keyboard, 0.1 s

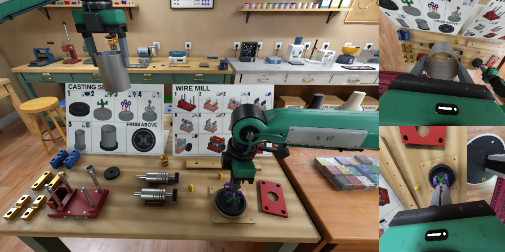R 129 409 311, 0 100 -1, -2 -1 -100, 5. L -219 112 493, 0 100 1, 100 0 -9, 76. Base. Camera 1367, 0 55 83, 100 0 0

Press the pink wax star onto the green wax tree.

R> r3 x5 L> x10
